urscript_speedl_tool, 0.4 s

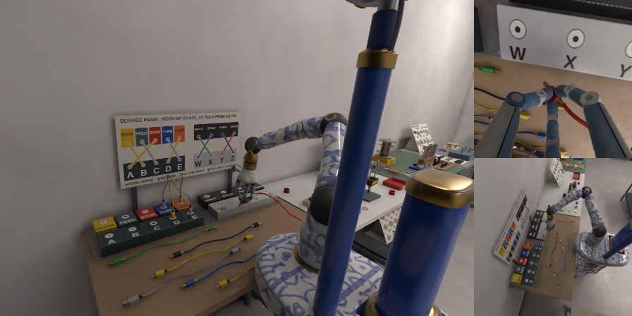R 60 515 1027, -10 99 -1, 96 10 25, 9, tips 0 -9 145, 12 6 147, -13 7 146. Base. Camera 611, 2 30 95, 100 -6 0

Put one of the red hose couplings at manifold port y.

speedl(in_tool([0.208, 0.117, -0.033, -1.22, 0.02, -0.02]), a=5)
rq_move(255)
set_thumb([0.000, 0.000, 0.000])
set_index([0.000, 0.000, 0.000])
set_middle([0.000, 0.000, 0.000])
set_base([0.000, 0.000, 0.000])
